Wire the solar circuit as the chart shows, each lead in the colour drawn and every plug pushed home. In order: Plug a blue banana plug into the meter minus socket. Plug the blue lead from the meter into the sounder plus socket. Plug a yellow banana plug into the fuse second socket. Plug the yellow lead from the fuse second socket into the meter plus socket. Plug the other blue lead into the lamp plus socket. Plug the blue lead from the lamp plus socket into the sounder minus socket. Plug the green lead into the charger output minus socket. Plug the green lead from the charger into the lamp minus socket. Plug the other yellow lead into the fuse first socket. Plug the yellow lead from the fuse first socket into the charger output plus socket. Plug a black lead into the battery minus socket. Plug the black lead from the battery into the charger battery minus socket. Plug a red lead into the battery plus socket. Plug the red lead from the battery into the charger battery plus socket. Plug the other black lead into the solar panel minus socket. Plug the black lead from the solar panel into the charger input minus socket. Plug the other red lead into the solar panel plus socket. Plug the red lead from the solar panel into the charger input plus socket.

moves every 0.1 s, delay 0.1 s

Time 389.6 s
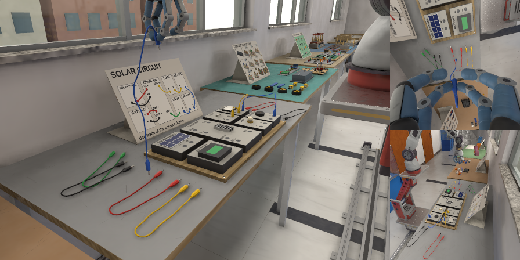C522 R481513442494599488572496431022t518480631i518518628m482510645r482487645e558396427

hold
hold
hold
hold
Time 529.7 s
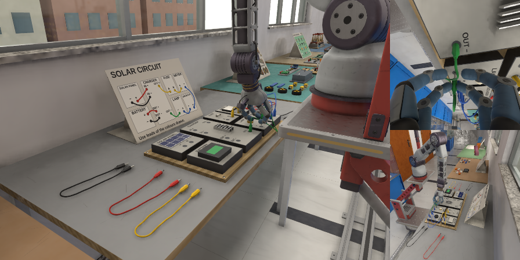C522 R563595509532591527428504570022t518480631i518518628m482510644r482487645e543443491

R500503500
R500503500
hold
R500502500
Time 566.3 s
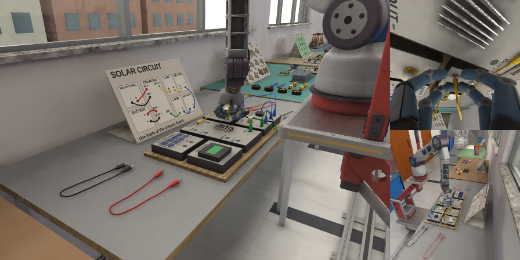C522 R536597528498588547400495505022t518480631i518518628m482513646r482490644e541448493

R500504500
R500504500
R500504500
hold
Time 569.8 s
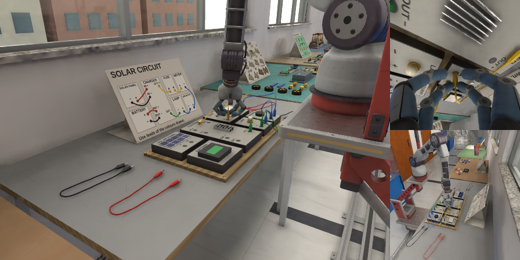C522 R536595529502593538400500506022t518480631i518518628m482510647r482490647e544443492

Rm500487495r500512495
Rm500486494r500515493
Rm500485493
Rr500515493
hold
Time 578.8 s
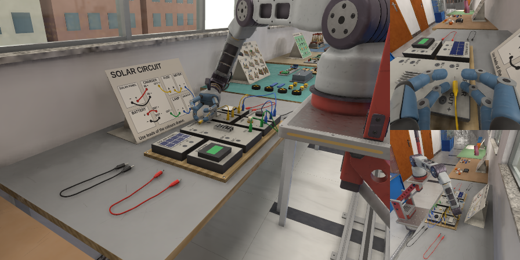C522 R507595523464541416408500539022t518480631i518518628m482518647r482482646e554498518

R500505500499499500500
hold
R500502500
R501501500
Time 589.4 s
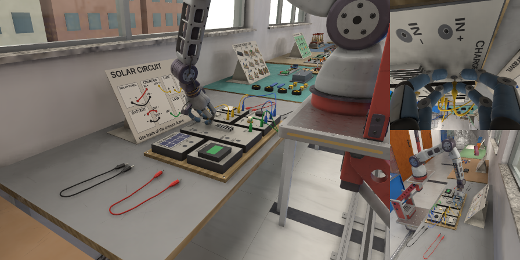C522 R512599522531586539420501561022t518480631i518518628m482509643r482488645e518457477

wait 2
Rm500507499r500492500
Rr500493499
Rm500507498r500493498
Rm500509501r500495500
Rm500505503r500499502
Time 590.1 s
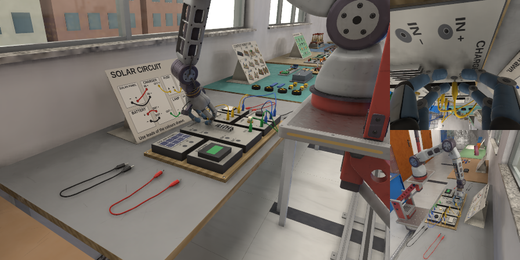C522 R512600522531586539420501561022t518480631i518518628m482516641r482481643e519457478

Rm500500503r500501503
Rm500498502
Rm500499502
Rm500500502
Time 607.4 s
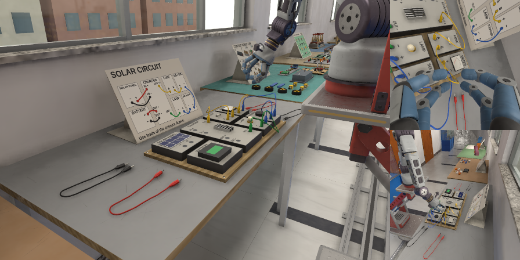C522 R565566565446584496444468577022t518480630i518518628m482518647r482482646e606426530

R539505518490498508500
R541506517490497508500
R541508516489497507500
R541512513489497506500
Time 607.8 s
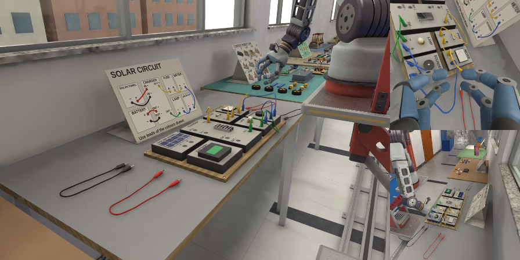C522 R581568572438576482445474579022t518480630i518518628m482518647r482482646e620436540

R541517512489497506500
R540521510489496505500
R539524509489496504500
R536524507490496504500
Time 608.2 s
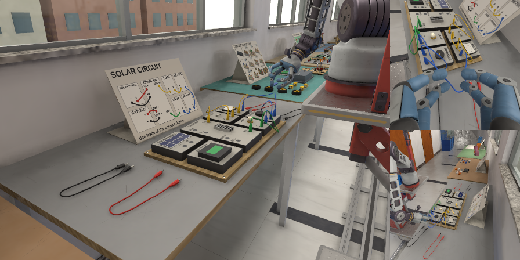C522 R597575576434568468442482580022t518480630i518518628m482518647r482482646e632451550

R533524506490495504500
R526525503490494504500
R517528499489494504500
R501531492488494505500
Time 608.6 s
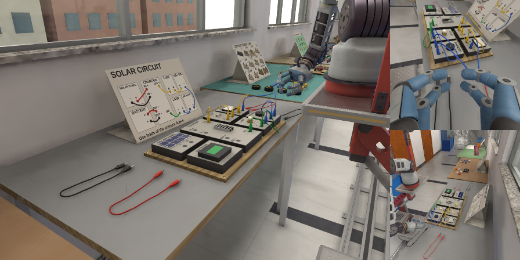C522 R608585577433558453437490577022t518480630i518518628m482518647r482482646e640469557

R486532487487494505500
R480529486488494505500
R483525488491496504500
R488519491493497503500
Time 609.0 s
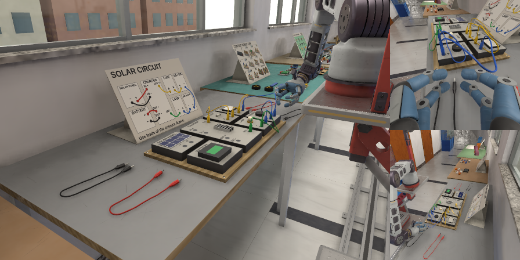C522 R603596571434545440432498573022t518480630i518518628m482518647r482482646e636487562

R491513493495498502500
R495507496
hold
hold
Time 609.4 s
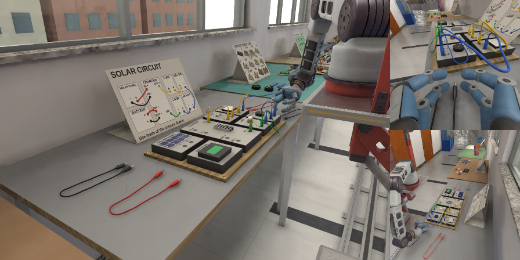C522 R600600569434541436430500572022t518480630i518518628m482518647r482482646e635492563

hold
R500501500500500501500
R500503500
R501505500500501501500
R501505501
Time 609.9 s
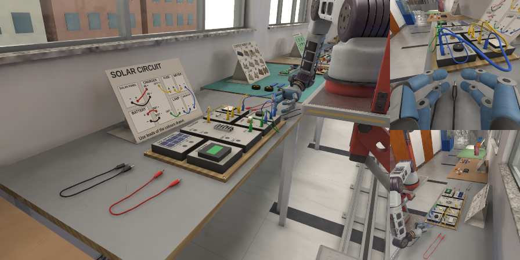C522 R600601569434540437431500572022t518480630i518518628m482518647r482482646e635494563

R501506501499501500500
R501506501499501500500
R501506500
R501506500500501501500
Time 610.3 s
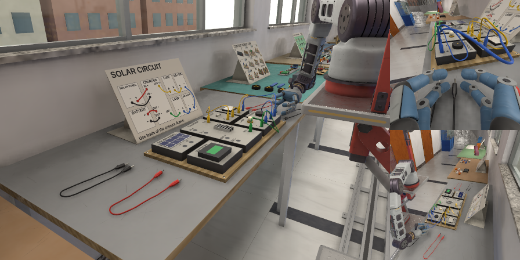C522 R601603570433539437432500573022t518480630i518518628m482518647r482482646e636496563

R501506500
R502505501500502500500
R501505501
hold
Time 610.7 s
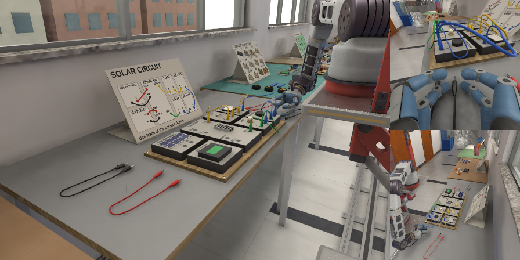C522 R601605570431539438433500574022t518480630i518518628m482518647r482482646e637498563

R500503500
R500502500
R500502500
R500502500
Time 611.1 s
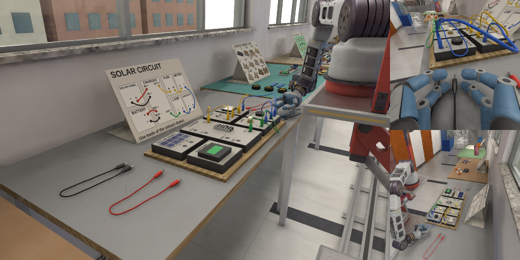C522 R601606570431539439433500574022t518480630i518518628m482518647r482482646e637499563

R500502500
R500502500
hold
R500502500
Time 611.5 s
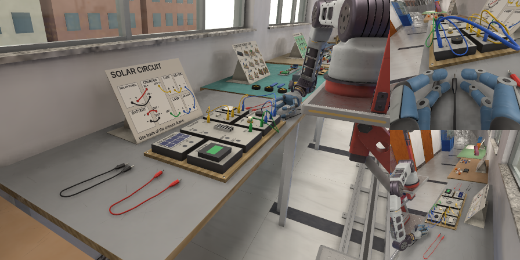C522 R601607570431539439433500574022t518480630i518518628m482518647r482482646e637500563

Rm500500499
R500500500
Rm500500498
Rr500500501
Rm500500501
Rm500500501
hold
Rr500500499
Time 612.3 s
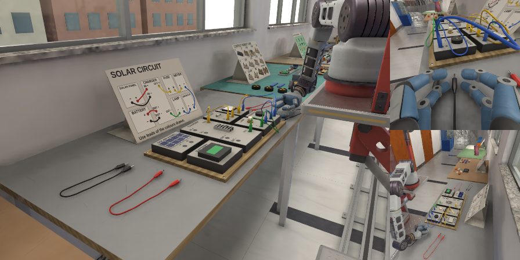C522 R601607570432539439433500574022t518480631i518518628m482518646r482482647e637500563

R499501499
R499502500
Rr500499499
Rm500500501r500499500
Rm500501501
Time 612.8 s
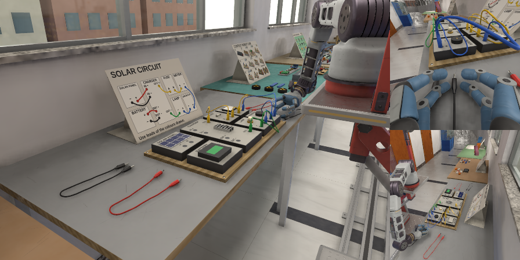C522 R601607570431539438433500574022t518480630i518518628m482517646r482482646e637500563

Rm500502502r500500502
hold
Rm500503502r500501502
Rm500504501
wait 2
Rm500488497r500513497
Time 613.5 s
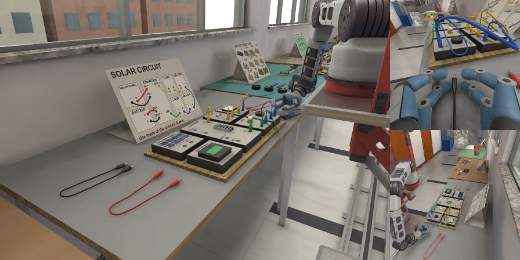C522 R601607570432539438433500574022t518480631i518518628m482518647r482483648e637500563

Rm500484494r500515494
Rm500485494
hold
Rm500493497
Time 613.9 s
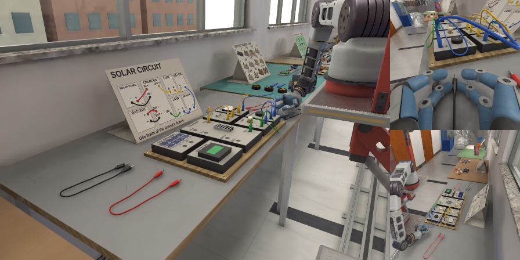C522 R601607570432539438433500574022t518480631i518518628m482510645r482487646e637500563

Rr499510496
Rr499510496
Rr499509496
Rr499509497
Rr499509497
Rr499509497
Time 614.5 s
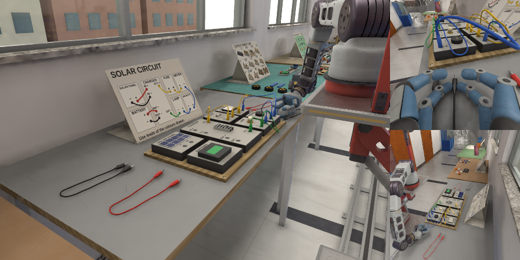C522 R601607570432539438433500574022t518480630i518518628m482511645r482487646e637500563

Rm501493497r499509497
Rm501493497r499509497
R500500500m501493497r498508497
R501498500m501493497r498508497
R502493501m501493497r498508497
R503488502501500500500m501493497r498509496
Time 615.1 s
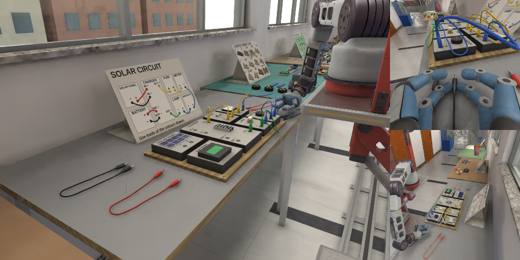C522 R601607570431539438433500574022t518480630i518518628m482510645r482487646e637499563

R504485503502500499500m501493497r498510496
R507482503503501498500m501493497r498511496
R510480504505501497500m501492497r498510496
R514478506506501496500m501492497r497510496
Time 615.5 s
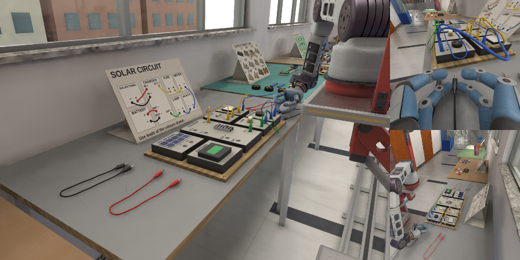C522 R603600571432542441434499575022t518480630i518518628m482511645r482488646e638490562

R516476507508500495500
R519473507509500494500
R516470505510499493500
R511468502509498493500
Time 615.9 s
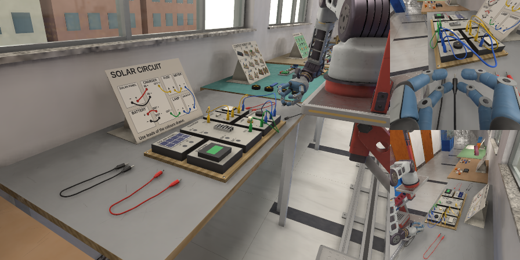C522 R610591574435554447434495575022t518480630i518518628m482511645r482488646e641474558

R503465498507496493500
R497465494506494493500
R493464492506492493500
R492465490506492494500
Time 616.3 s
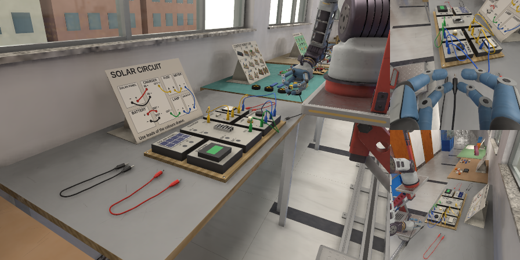C522 R611577573444565449429493570022t518480631i518518628m482511645r482488646e636456552

R491465490506492494500
R491466490506492494500
R492466490507492494500
R492466490507492494500
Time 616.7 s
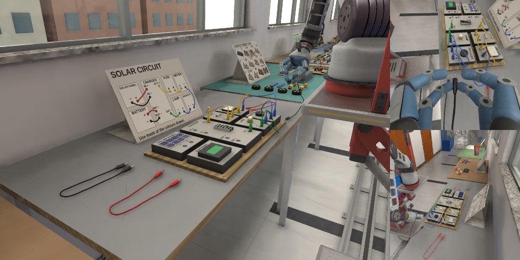C522 R608563569455574450421494561022t518480630i518518628m482511645r482488646e629439542

R493465490507492494500
R493465489507493495500
R494465489508493495500
R494466488508493495500
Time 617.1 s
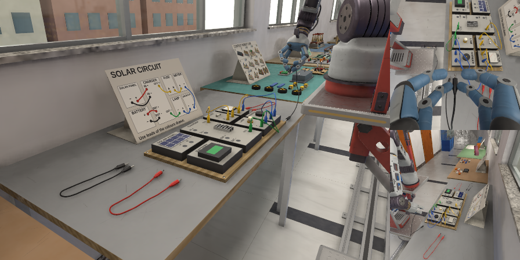C522 R606549565466582455415494552022t518480630i518518628m482511645r482488646e623425529

R494467488507494495500
R494468486507494496500
R494468485507494496500
R494468485508494496500
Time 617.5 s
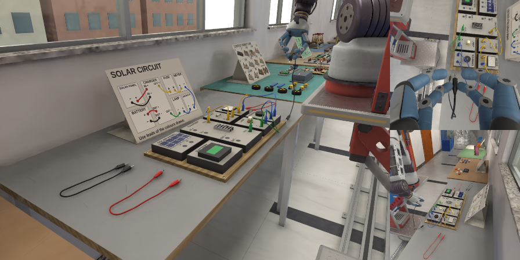C522 R604536559475589462410494544022t518480630i518518628m482511645r482488646e619413514

R495467485509494496500
R495466485510494496500
R495466485510494496500
R494467485510494496500
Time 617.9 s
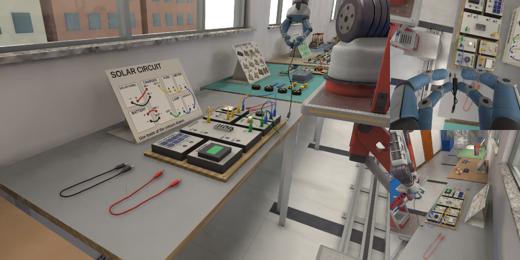C522 R602523554483595472407494535022t518480630i518518628m482511645r482488646e617404495

R495466487510494496500
R496465489511494497500
R497465492510494498500
R498464495510495499500
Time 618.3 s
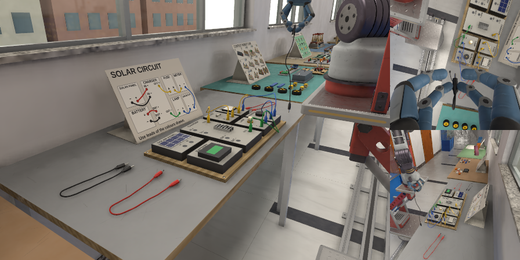C522 R600509549490598486404494526022t518480630i518518628m482511645r482488646e618399475

R498463498510496499500
R498463498510496499500
R498464499509496499500
R498465499509496499500
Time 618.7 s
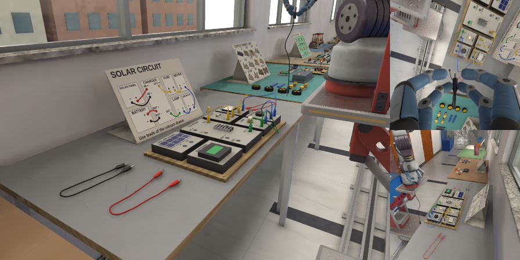C522 R599494548492600499402492519022t518480630i518518628m482511645r482488646e620397460

R497466498509496500500
R495466497509495500500
R489471495508493499500
R481479490506490499500
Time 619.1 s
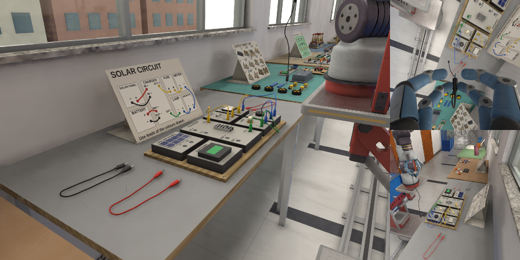C522 R598480548492599511401490512022t518480630i518518628m482511645r482488646e622398449

R474488485503488499500
R472494482502488500500
R470498481501487500500
R471499479500487500500
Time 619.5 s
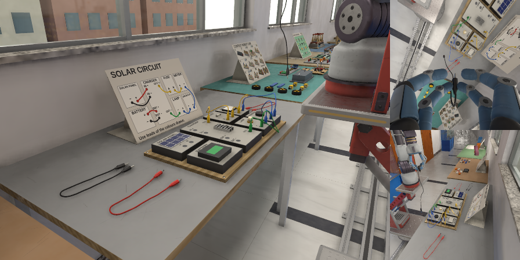C522 R588476542491598515400491495022t518480630i518518628m482511645r482488646e625398444

R471500480500486499500
R471500480500486499500
R470500480500486500500
R470500481500486500500
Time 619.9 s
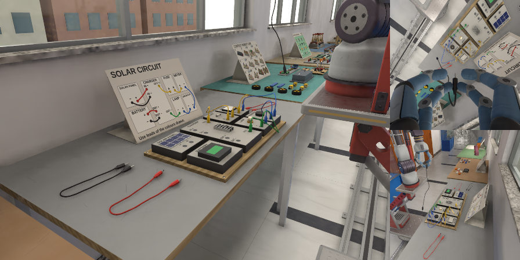C522 R576476533490599514403493476022t518480630i518518628m482511645r482488646e629398444

R470499481500486500500
R469499482500486500500
R469499482500486500500
R468500482500486499500
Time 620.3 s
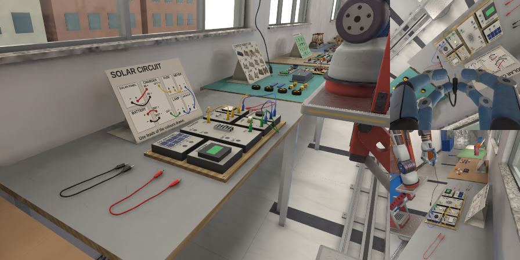C522 R563475525488599512410494458022t518480630i518518628m482511645r482488646e630398446

R468500482499487499500
R469500482499487500500
R470499483500487500500
R470499482500487500500
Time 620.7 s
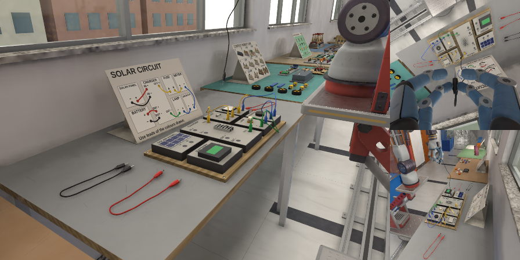C522 R551475518487599509419495442022t518480630i518518628m482511645r482488646e628398451

R469499481500488499500
R470499480500488500500
R470500481500488500500
R469501483500488500500
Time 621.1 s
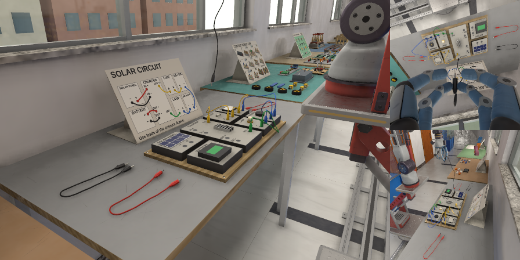C522 R539475510487599508430497428022t518480630i518518628m482511645r482488646e625397455

R469505484500489498500
R471513487499490497500
R475521491498492496500
R480527497498493496500
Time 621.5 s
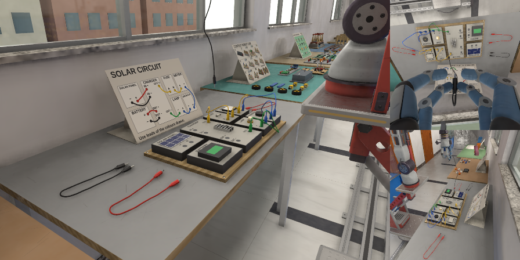C522 R527478503490599505442498419022t518480630i518518628m482511645r482488646e615397460

R484529500498495496500
R488529502497496496500
R489526501497497496500
R491522501498497496500
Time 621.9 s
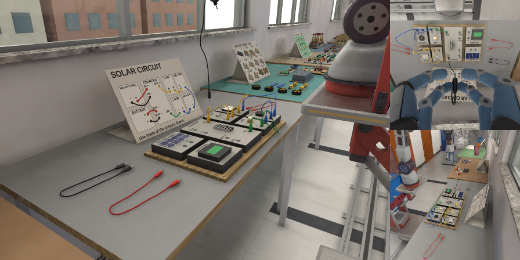C522 R521490503496600501447499415022t518480630i518518628m482511645r482488646e604399465

R493519500499497497500
R495516500499498498500
R497513499499498498500
R498509500
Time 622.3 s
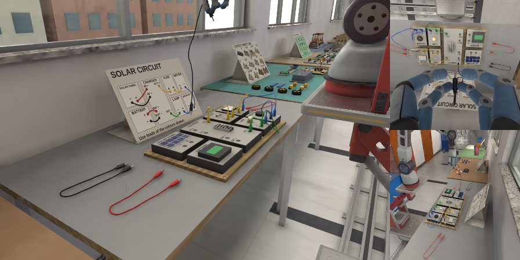C522 R518497503500600500450500413022t518480630i518518628m482511645r482488646e598400468

R499506500500499499500
hold
hold
hold
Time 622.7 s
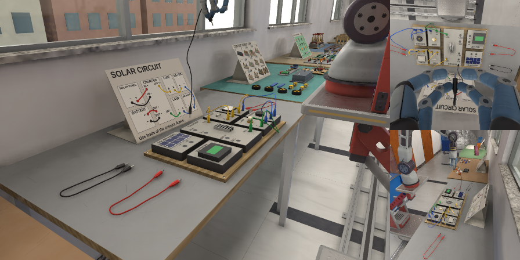C522 R518500503502600499451500413022t518480630i518518628m482511645r482488646e596400468

hold
hold
hold
hold
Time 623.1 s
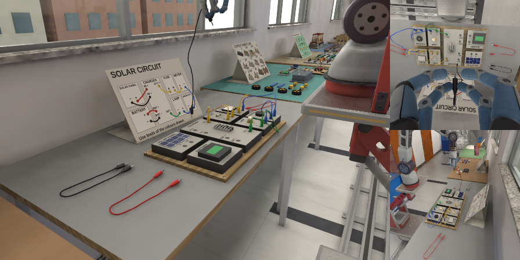C522 R518499503501600499451500413022t518480630i518518628m482511645r482488646e597400468

hold
hold
hold
hold
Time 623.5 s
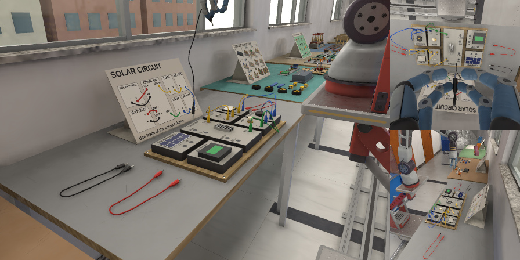C522 R518499503501600499451500413022t518480630i518518628m482511645r482488646e597400468

hold
hold
hold
hold
